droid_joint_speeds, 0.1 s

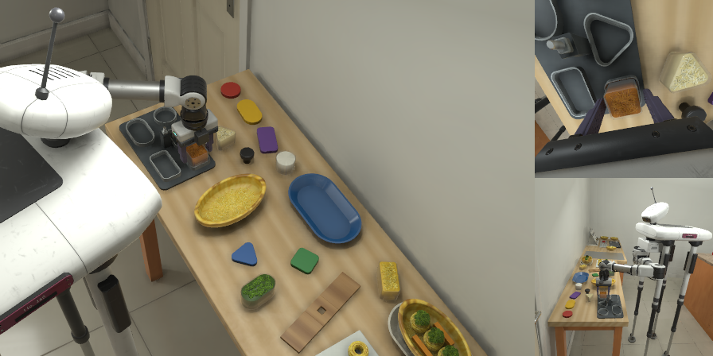R joints -89 97 90 129 84 86 60, 579 155 43, 0 0 -100, 98 -17 0, 66. Torso joints 606. Base. Camera -113 -763 1418, 45 42 -79, 73 -69 5

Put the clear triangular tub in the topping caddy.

[-0.01, 0.06, -0.12, -0.01, -0.12, 0.06, 0.02, 0.40, 0.000, 0.000, 0.000, 0.00]
